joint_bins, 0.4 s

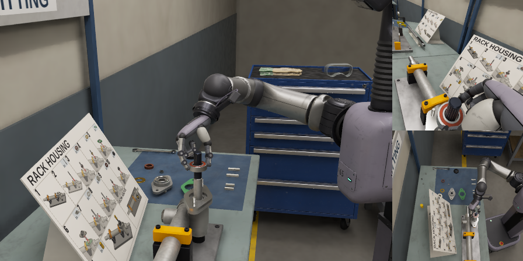R joints 98 53 100 114 -90 -57 63, 482 -1 209, -14 52 -84, 97 23 -1, 23, tips 13 14 104, 13 62 105, 5 38 53, -8 36 47. Torso joints 734. Base. Camera 593 850 572, -12 -94 -31, -99 13 -1

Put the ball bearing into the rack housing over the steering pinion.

125 129 123 131 122 134 130 26 128 128 128 128 128 128 128 128 128 128 128 128 128 128 128 128
